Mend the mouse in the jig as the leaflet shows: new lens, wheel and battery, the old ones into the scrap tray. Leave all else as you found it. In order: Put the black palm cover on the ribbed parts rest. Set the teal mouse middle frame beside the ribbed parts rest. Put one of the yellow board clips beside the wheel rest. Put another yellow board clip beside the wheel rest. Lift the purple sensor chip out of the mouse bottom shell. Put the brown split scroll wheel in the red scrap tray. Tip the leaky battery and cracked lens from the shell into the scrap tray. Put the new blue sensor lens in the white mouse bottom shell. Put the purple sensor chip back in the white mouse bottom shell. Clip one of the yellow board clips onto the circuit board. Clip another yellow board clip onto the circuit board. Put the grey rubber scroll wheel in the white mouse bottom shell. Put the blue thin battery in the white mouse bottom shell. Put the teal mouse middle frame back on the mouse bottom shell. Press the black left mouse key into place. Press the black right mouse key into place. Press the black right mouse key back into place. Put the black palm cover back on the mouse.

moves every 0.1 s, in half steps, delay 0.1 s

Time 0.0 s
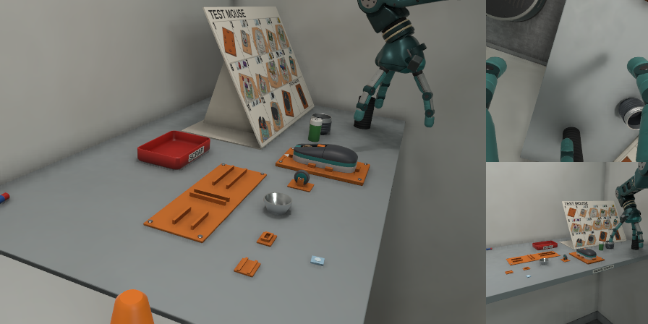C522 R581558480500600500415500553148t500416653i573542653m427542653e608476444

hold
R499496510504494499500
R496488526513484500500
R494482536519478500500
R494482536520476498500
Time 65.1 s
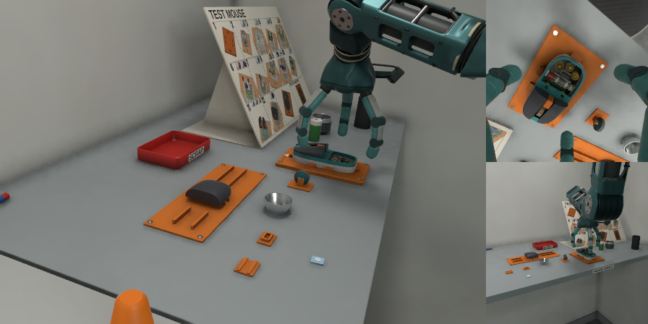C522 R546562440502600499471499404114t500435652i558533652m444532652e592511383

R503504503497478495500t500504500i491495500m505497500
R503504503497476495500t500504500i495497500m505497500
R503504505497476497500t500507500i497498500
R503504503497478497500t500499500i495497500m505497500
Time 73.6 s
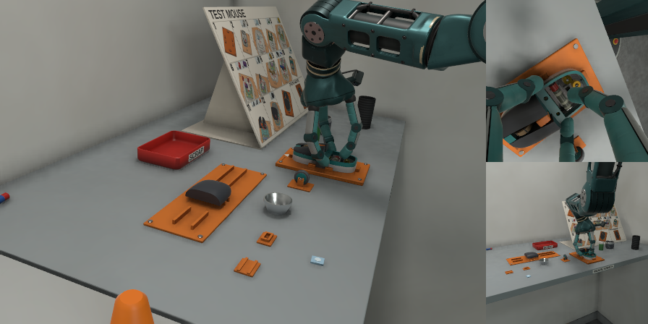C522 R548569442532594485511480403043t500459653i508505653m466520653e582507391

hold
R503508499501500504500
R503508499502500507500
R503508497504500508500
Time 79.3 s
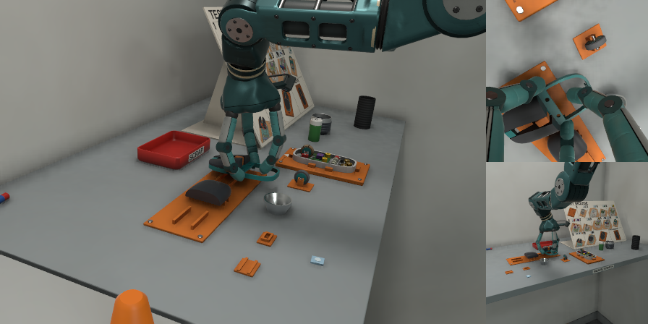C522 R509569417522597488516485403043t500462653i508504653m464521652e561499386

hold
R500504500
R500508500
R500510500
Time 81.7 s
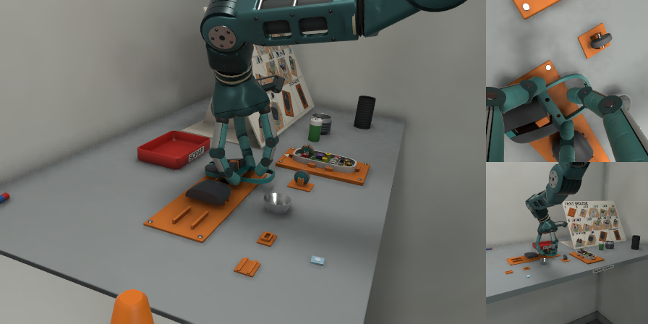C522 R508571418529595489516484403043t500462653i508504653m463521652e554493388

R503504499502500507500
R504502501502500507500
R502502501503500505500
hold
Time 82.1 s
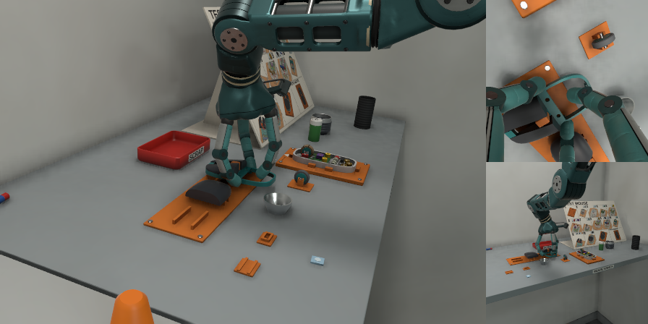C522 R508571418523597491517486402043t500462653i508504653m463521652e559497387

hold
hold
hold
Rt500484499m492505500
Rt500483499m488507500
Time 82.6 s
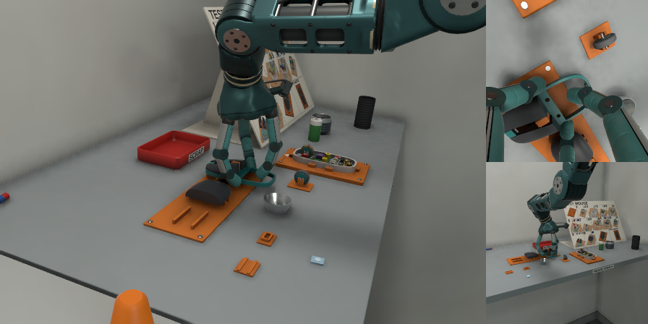C522 R508572418522597491517487402043t500462653i508504653m463521652e560497386

Rt500483499m487508500
Rt500486498m496503500
Rt500501500m501499500
Rt500508501m506497500
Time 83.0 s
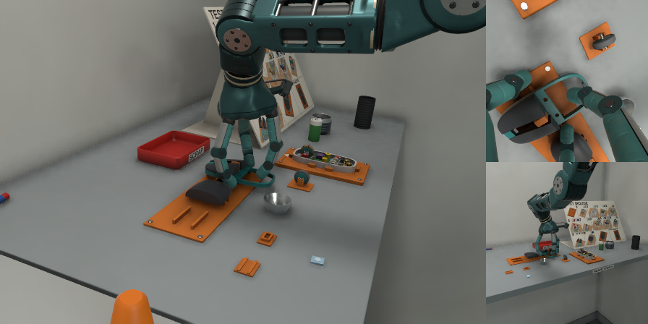C522 R508571418522597491517487402062t500443652i508504653m454526652e560498386

Rt500511501m509495500
R500500500
Rt500504500m501499500
Rt500504500m497502500
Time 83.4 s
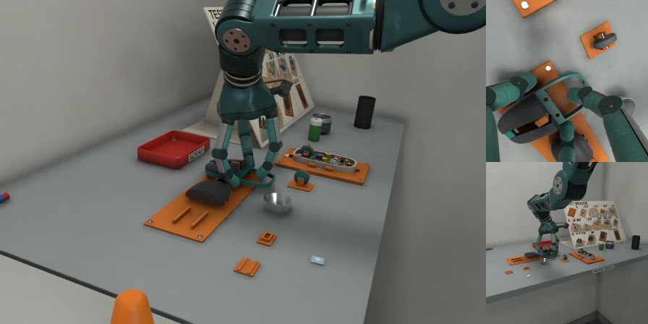C522 R508572418522597491517487402051t500451653i508504653m462522652e560498386

Rt500503500
Rt500503500
hold
R500494500t500501500
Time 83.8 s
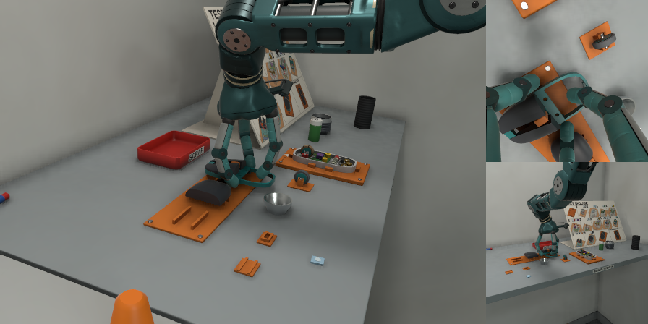C522 R508572418522597491517487402051t500455653i508504653m459524652e560498386

R500488500t500499500
R500478500
R500474500
R500482500t500501500
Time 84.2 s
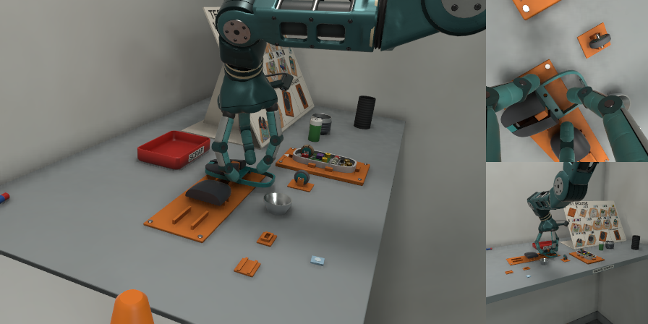C522 R508568418522597491517487402051t500455653i508504653m459524652e560498386

R500494500t500501500
hold
hold
R506488506499504502500t500503499i527515499m505497500
R513478513501508503500t500498499i531518499m501500500
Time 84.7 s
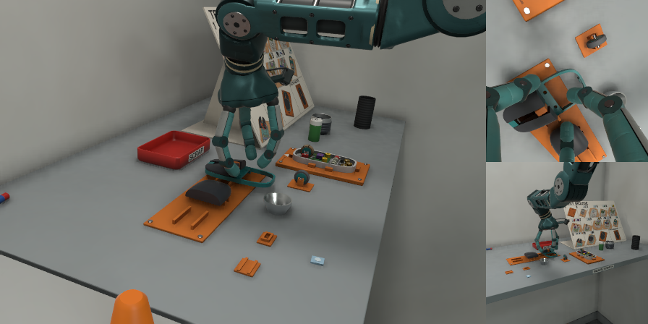C522 R508567418522597491517487402050t500456653i508504653m459524652e561498386

R523476525504516506500t500491500i534519499m495503500
R532480536506524506500t500485500i525515499m489507500
R542486544506526508500t500485500i519511499m487507500
R547490549508526509500
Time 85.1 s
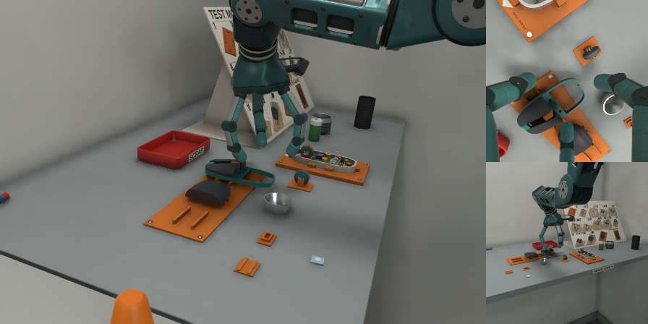C522 R513562423517598492506490401084t500448652i542524653m456526652e566501387

R552492553508526507500
R554494554508526507500i502501500m498501500
R553498549508526509500
R552502547506526508500
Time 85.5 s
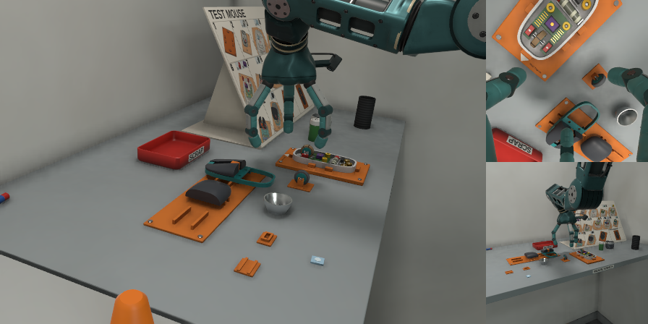C522 R523560435509599494486496401106t500439652i553531652m447530652e574504389

R546504545506526506500
R539506540508526507500
R527508528506520506500
R515510518503510503500
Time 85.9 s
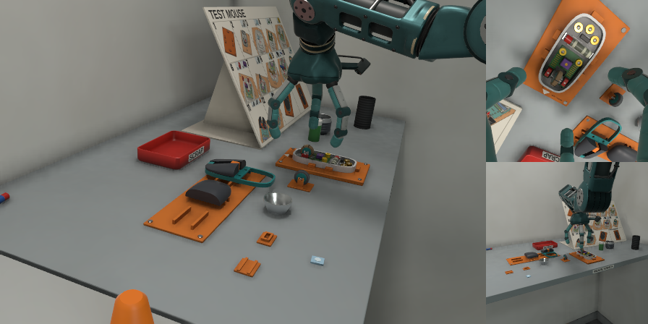C522 R533561445502600498467499406106t500439652i553531652m447531652e580506390

R508506509502504501500
hold
hold
hold
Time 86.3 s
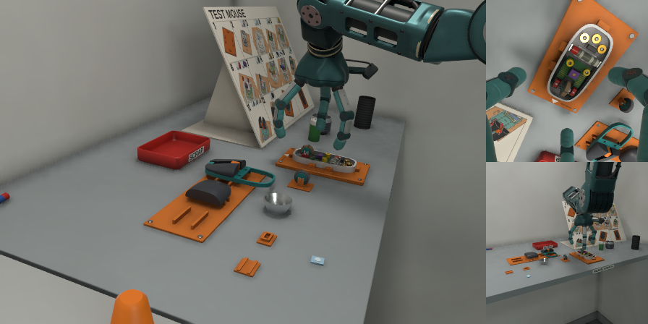C522 R536562447500600500462500407106t500439652i553531652m447531652e581507390

R497502501t500507500i495497500m505497500
R497502503t500513500i490494500m510494500
R498504506499500497500i489494500m511494500
R498506506i489494500m511494500
R497508508499500496500t500504500i490494500m510494500
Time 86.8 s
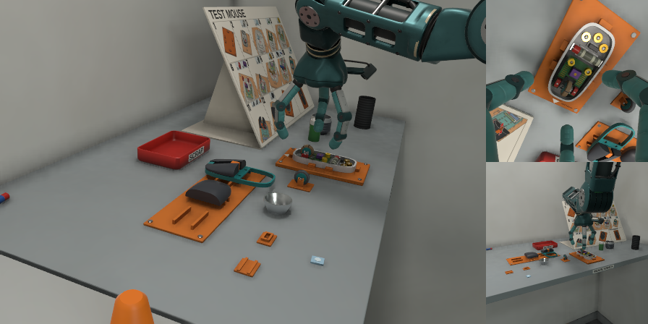C522 R535563448501600499462500407087t500450652i545526652m455526652e580506391

R496508507t500508500i490494500m510494500
R496508507499500497500t500511500i490494500m510494500
R498510506499500497500t500512500i490494500m510494500
R498510506499500497500t500512500i491495500m509495500
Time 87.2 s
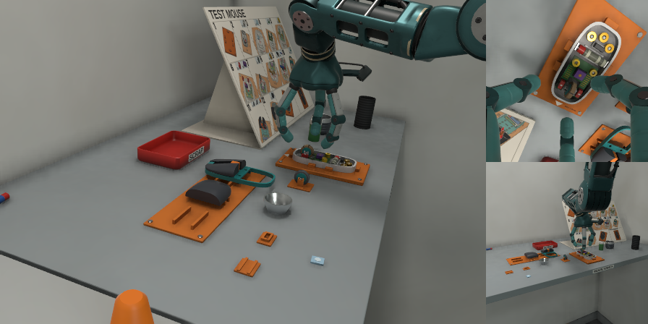C522 R535565449504600498462500407063t500458652i534519652m467519652e578505393

R499508504t500510500i496498500m504498500
R499504502t500505500i497498500m503498500
Rt500501499i497499499m503499499
Rt500503499i492496498m508496498
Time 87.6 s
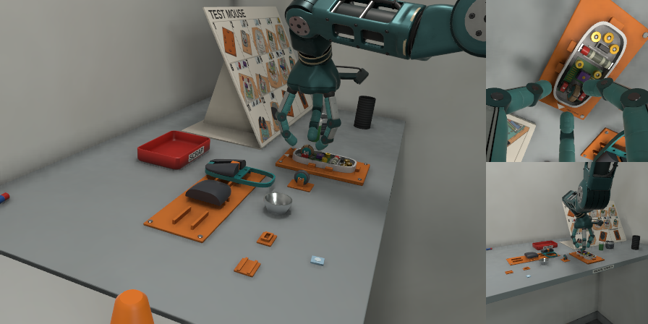C522 R534566450505600498462500407043t500471652i526515652m474515652e577504394

Rt500501500i498499500m502499500
Rt500504500i496498499m504498499
Rt500499501i503502501m497502501
R500502500m497502501
R500506500
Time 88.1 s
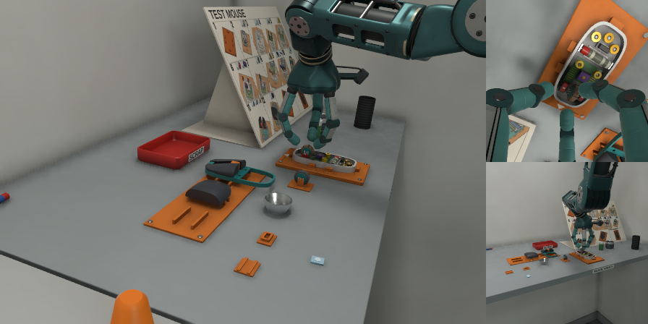C522 R534566450505600498462500407034t500473652i522512651m479512651e577504394

R501512498
R501512498
R503512499
R500508500
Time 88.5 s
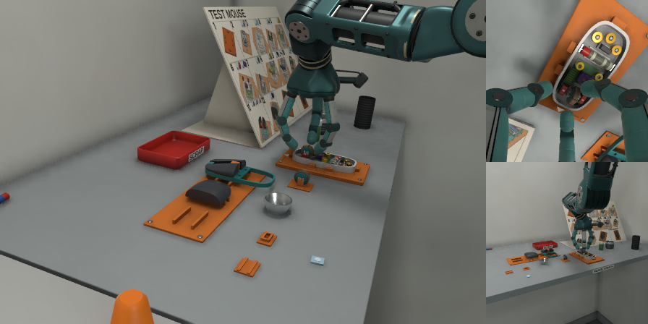C522 R534568450505600498462500407040t500472652i524514652m476514652e577504394

R500506500
hold
hold
hold
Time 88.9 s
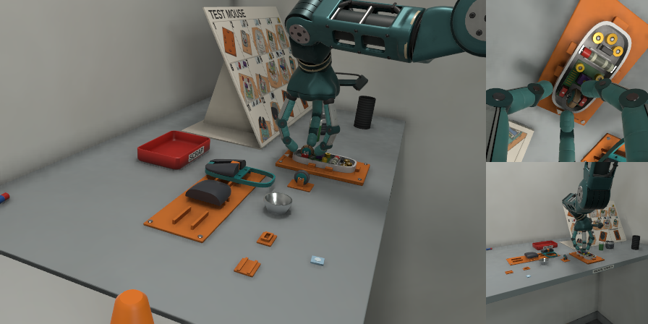C522 R535569450505600498462500407040t500472652i524514652m476514652e577504394

Ri498499501m503499501
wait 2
Rm503499501
hold
Rm503499501
hold
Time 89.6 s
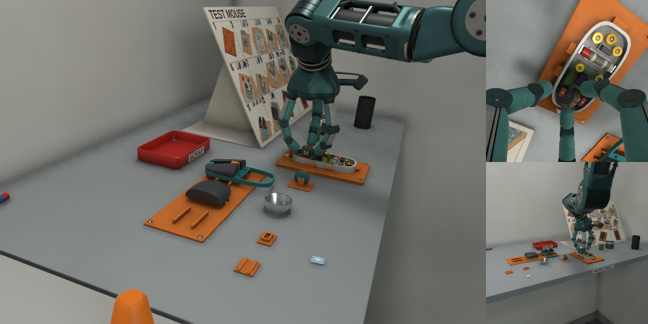C522 R535569450505600498462500407037t500472652i524514653m479512654e577504394

Rm503499501
Rm503499500
R500506500501500498500
R503506499m501500500
R503506499m500500501
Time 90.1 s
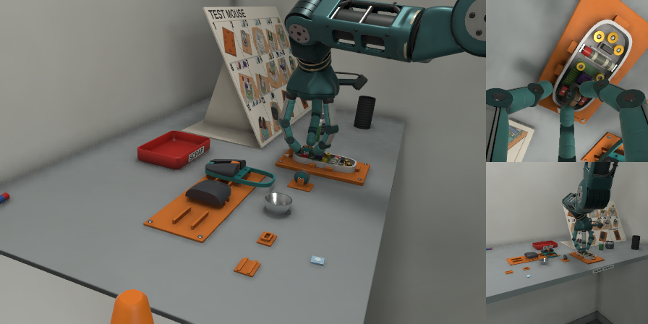C522 R534569450505600498462500407034t500472652i523513653m482510654e577504394

hold
R503504499i500499501
R503502499i500499501m498501501
Ri500499501
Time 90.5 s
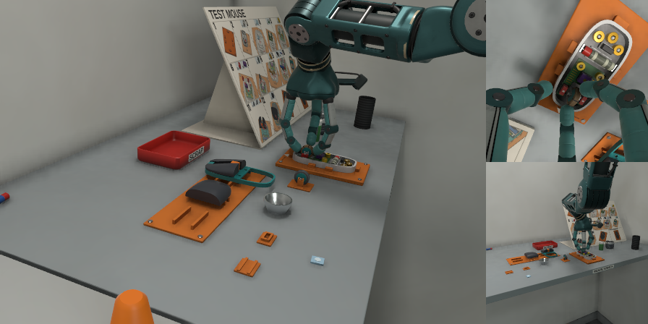C522 R534569450505600498462500407033t500472652i523513653m483510655e577504394

Ri501499501
Ri501499501m498501501
Ri502499501
Ri502499501m497501501
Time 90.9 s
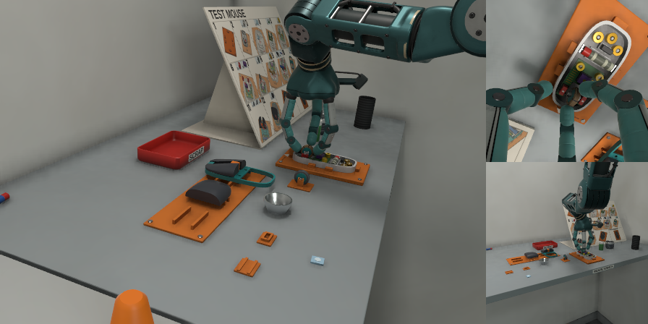C522 R534569450505600498462500407033t500472652i522513654m482510655e577504394

Ri503499501m497501501
Ri503499501m497501501
Ri503499501m496501501
Ri503499501m496501501
Ri504499502m496501502
Ri504499502m496500502
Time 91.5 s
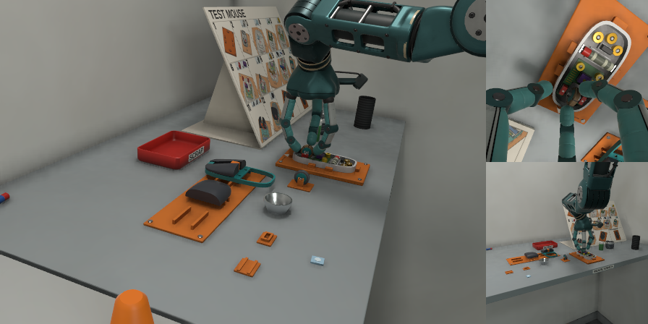C522 R534569450505600498462500407034t500472652i522513654m481511655e577504394

Ri504499501m496500501
R500504500499500497500i504500501m496500501
R500504500497500495500i504500501m496500501
R500504500496500492500i504499501m496500501
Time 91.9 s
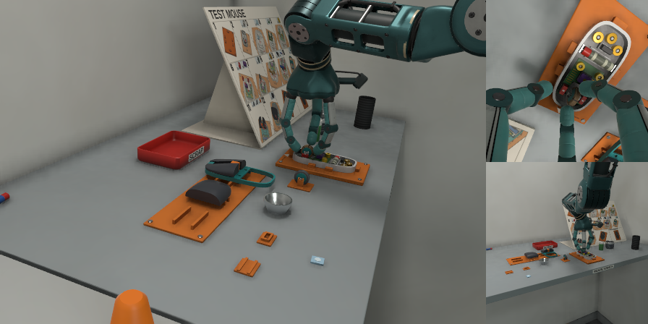C522 R534569450506600498462500407035t500472652i523513655m481511656e576504394

R500504500496500492500i503499501m496500501
Ri496498500m501499500
R501504498
Ri496498499
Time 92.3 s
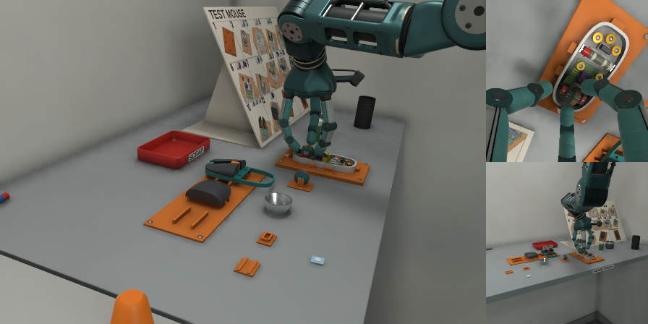C522 R534568450509599496462500407036t500472652i524514656m481511655e574502396

hold
hold
hold
Ri499499500
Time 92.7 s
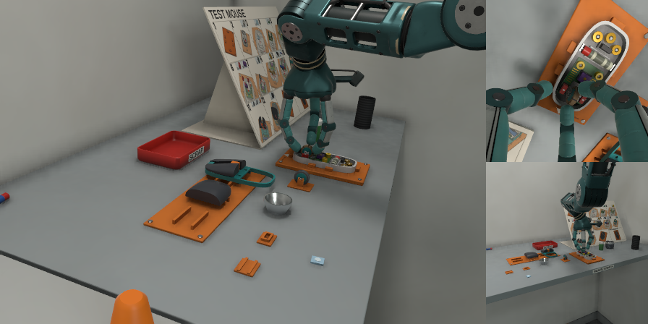C522 R534569450509599496462500407032t500472652i521512655m482510655e574502396

hold
hold
Ri499499500
hold
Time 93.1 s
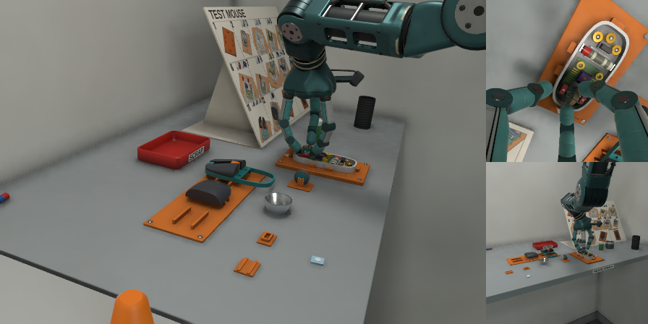C522 R534569450509599496462500407032t500471653i521512655m482510655e574502396

hold
hold
R502500501
R502496501
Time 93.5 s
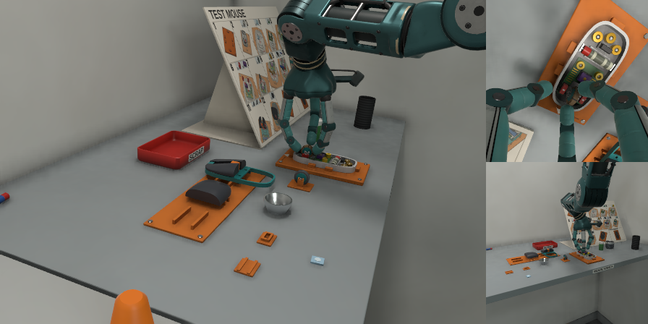C522 R534569450510599496462500407032t500471653i521512655m482510655e574502396

R502494501i498499500m501499500
R500492500
R500494500
hold
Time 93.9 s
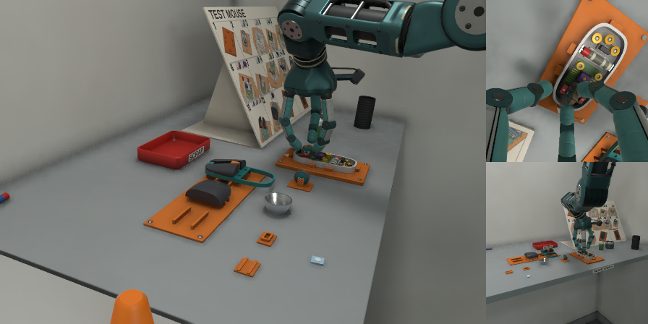C522 R535567450510599496462500407031t500471653i520511655m483510655e574503396

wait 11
Ri503501500m497501500
hold
hold
Ri503501500m497501500
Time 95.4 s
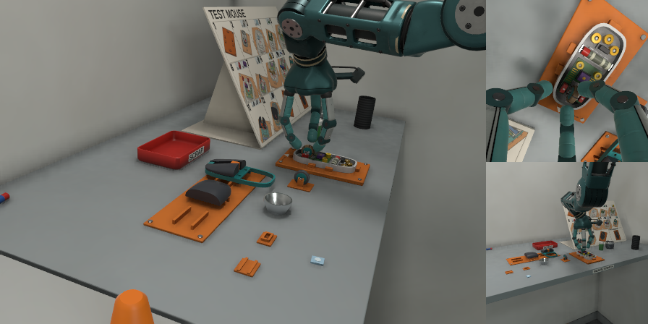C522 R534567450510599496462500407034t500471653i521512655m481511655e574503396

hold
Ri503501500m497501500
Ri503501499m497501499
hold
Ri503501499m497501499
Ri501500499
Ri500500499m498501499
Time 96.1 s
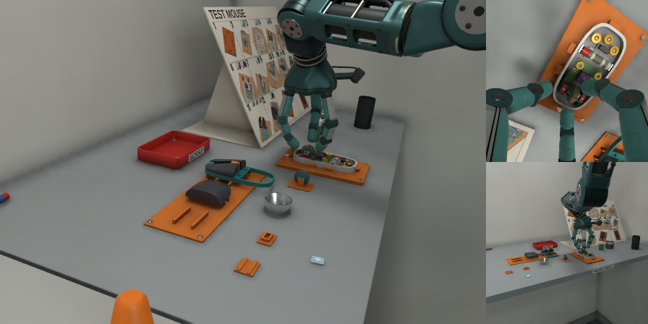C522 R534567450510599496462500407040t500471653i526515654m477513654e574503396

Ri499499499
Ri498499499m500500499
R500504500501500503500
R502508501503500505500
R504510501
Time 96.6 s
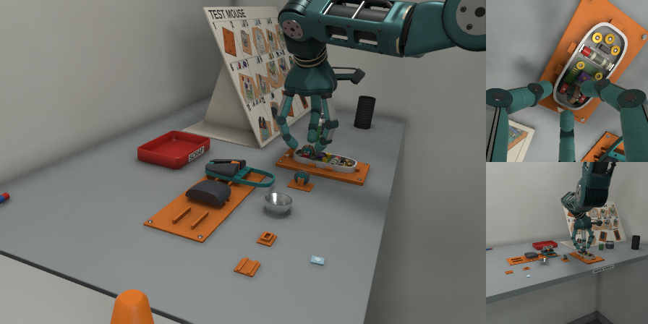C522 R534568450509600496462500407039t500471653i524514653m476514653e574503396

R502508501
R500504500
hold
Rm500500499
hold
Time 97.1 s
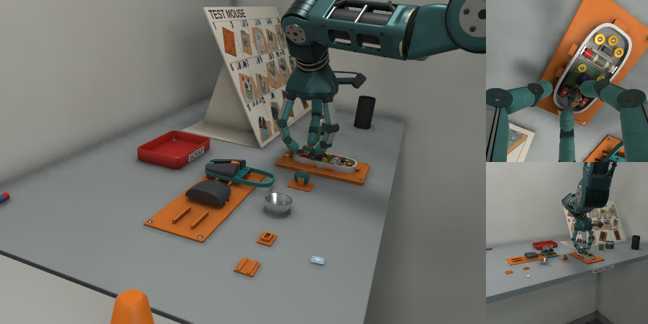C522 R535569450508600497462500407039t500471653i524514653m476514652e575503395

hold
Ri492496501m508495501
Ri492495501
Rm509495501
Ri491495500m507496499
Ri490494499m510494498
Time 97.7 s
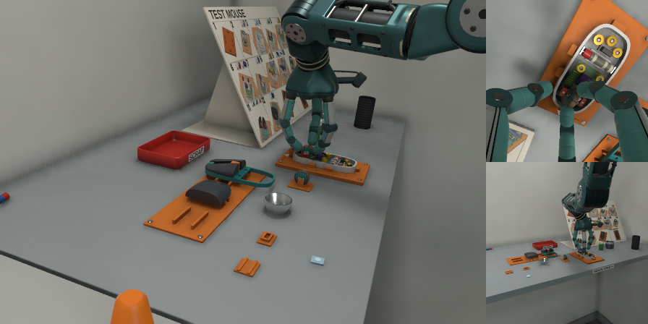C522 R535569450508600497462500407031t500471653i519511655m483510654e575503395

Rm513493496
Rm514492494
Rm517490491
Rm516491491
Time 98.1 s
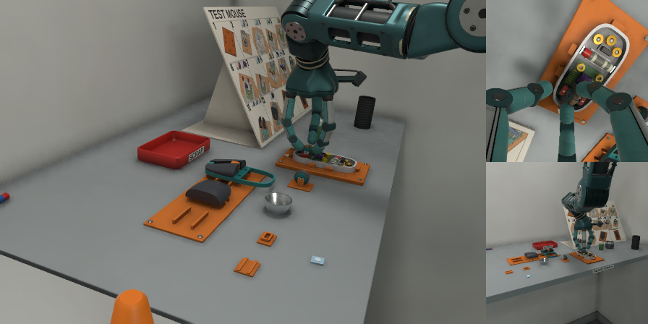C522 R535568450508600497462500407028t500471652i519511657m485509655e575503395

hold
hold
R502504501
R502500501m514492492
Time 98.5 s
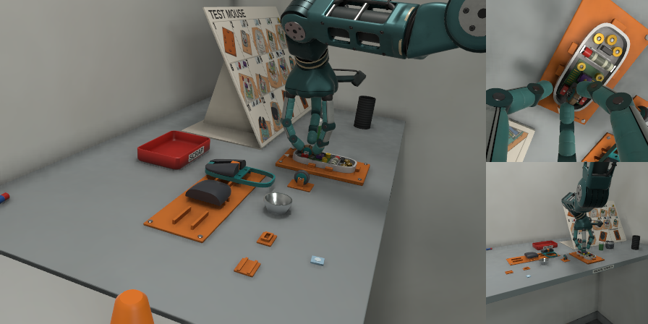C522 R535568450508600497463500407028t500471652i519511657m486508654e575503395

R502498501
R502496501
R502494501
hold
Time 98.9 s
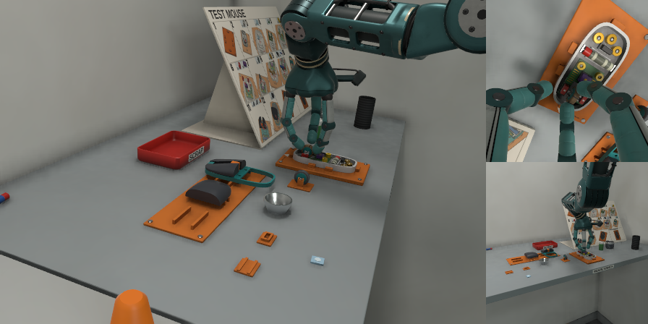C522 R535568450508600497462500407028t500471652i520511657m487508654e575503395

hold
hold
R502496501
R502492501
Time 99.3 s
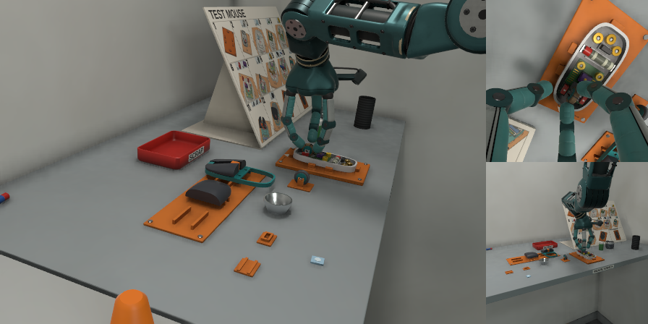C522 R535567450508600497462500407028t500471652i520511657m487508654e575503395

R500492500
R500496500
hold
hold
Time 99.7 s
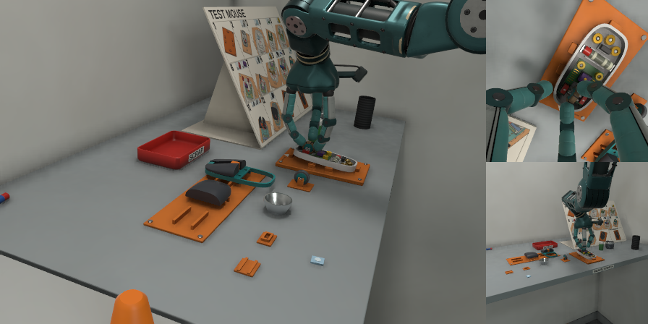C522 R535566450508600497462500407028t500471652i520512658m487507653e576503395

R501504498
R499506497
R499508497500498500500
R500510500500494500500
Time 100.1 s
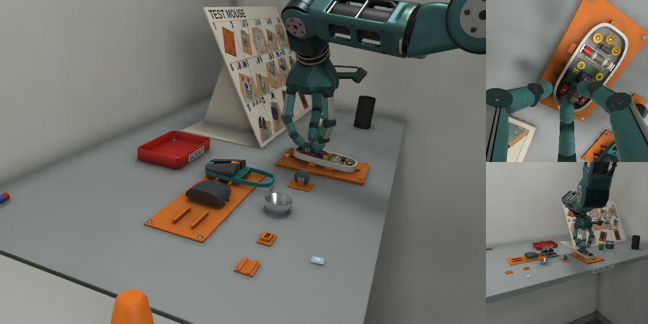C522 R535567450508600497462500407028t500471652i520512658m487507653e575503395

R501510498500492500500
R500510500500492500500
R502512501500492500500m500500499
R502514501500492500500m500500499
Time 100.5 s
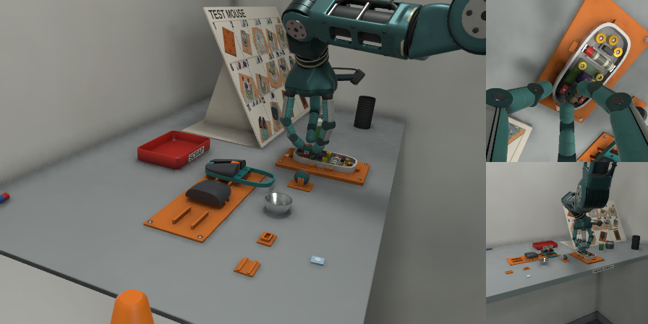C522 R534568450508600497467500406027t500471652i520512657m488507653e576503395

Ri491495497m500500498
Rm502499498
Rm504498498
Rm506497499
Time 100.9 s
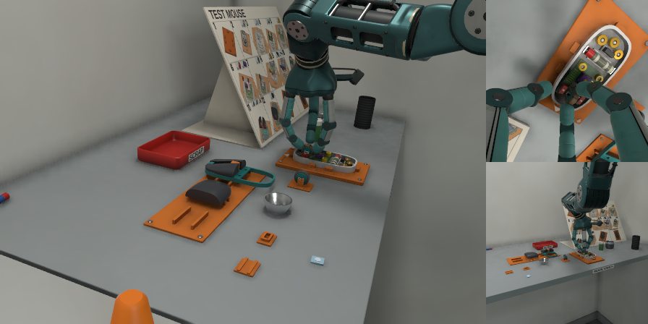C522 R534568450508600497470500404028t500471652i519511657m486508652e576504395

Rm507496499
Ri493496498m509495499
Rm510494498
Rm510494497
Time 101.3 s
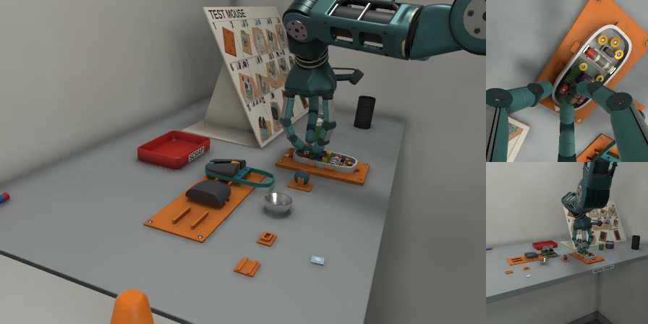C522 R534568450508600497471500404028t500471652i520511657m487507653e576504395

Rm509495495
Rm507496495
R502512501m504498496
R502502501m502499497
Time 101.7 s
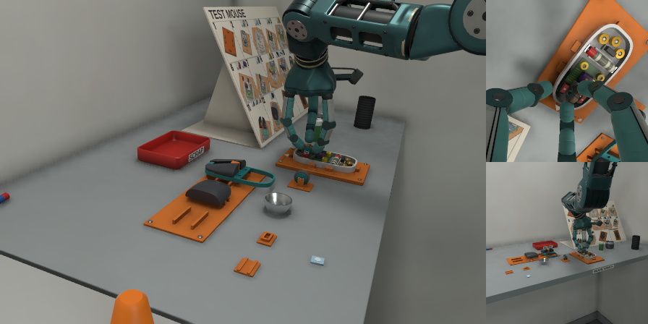C522 R534568450508600497471500404027t500471652i521512657m488507654e576504395

R502494501m502499497
R501492503m502499496
R499496502m503498497
Rm505497498
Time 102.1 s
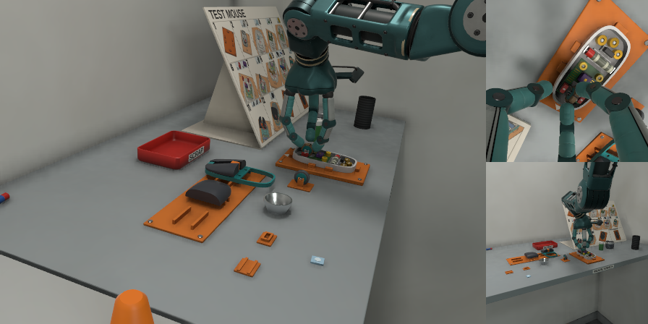C522 R534567450508600497471500404027t500471652i518510657m487508652e576504394

Rm506497500
Rm507496501
Rm508496500
hold
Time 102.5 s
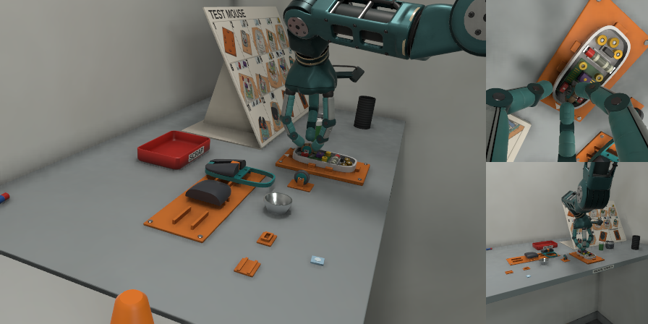C522 R534566450508600498471500404025t500471652i517510657m488507653e576504394

hold
hold
Ri511506500m491505500
Ri509505499m492505499
